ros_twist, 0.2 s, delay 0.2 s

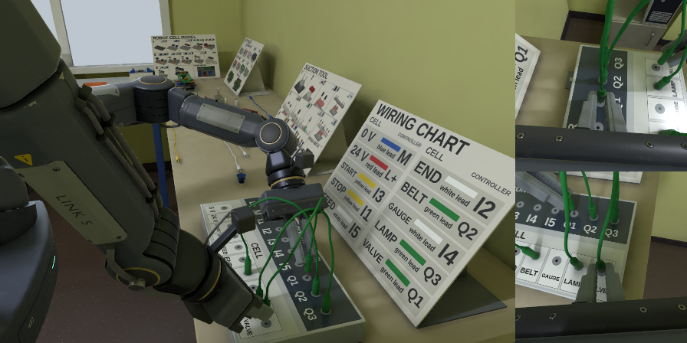R 494 -147 862, 62 20 -76, 30 -95 0, 11. L 601 -55 864, 2 -71 -70, -100 -3 0, 11. Base. Camera 386 -538 1267, 23 88 -42, 97 -26 0

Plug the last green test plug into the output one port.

right_twist: {linear: {x: 0.003, y: 0.001, z: -0.012}, angular: {x: 0.00, y: 0.00, z: 0.00}}
right_gripper: {position: 0.000}
left_twist: {linear: {x: 0.000, y: 0.001, z: -0.014}, angular: {x: 0.00, y: 0.00, z: 0.00}}
left_gripper: {position: 0.000}
cmd_vel: {linear: {x: 0.000, y: 0.000}, angular: {z: 0.00}}
